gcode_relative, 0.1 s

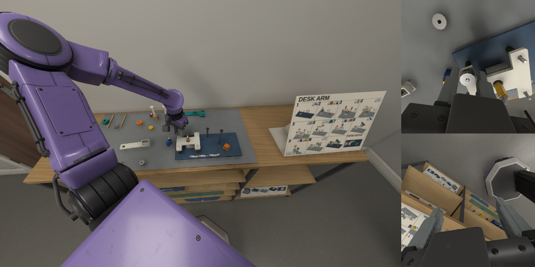R 391 -335 301, 0 0 -100, -99 10 0, 94. L 405 370 82, 0 1 -100, 9 -100 -1, 33. Base. Head 34 52. Camera 113 42 615, 52 34 -78, 56 -83 0

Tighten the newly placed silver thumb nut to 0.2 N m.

T2 G91 G1 X-0.9 Y-0.3 Z0.2 A0.0 B0.1 C12.1 S33.1
